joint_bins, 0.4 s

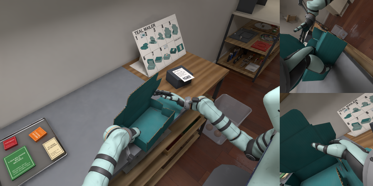R joints 11 13 2 114 65 -44 58, 528 -156 949, 39 91 -17, 92 -38 9, 53, tips 63 40 92, 21 106 94, 4 105 104. L joints 62 46 -59 99 91 -57 -17, 511 48 868, 25 -3 -97, -6 100 -5, 3, tips 13 -33 103, 18 -49 105, 4 -49 104. Torso joints 234. Base. Camera 170 332 1575, 52 -51 -68, -70 -72 0

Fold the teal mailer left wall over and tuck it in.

128 128 128 128 128 128 128 64 118 136 124 125 121 134 128 125 130 128 128 128 128 128 128 128 0 128 128 128 128 128 128 128 128 128 128 128 128 128
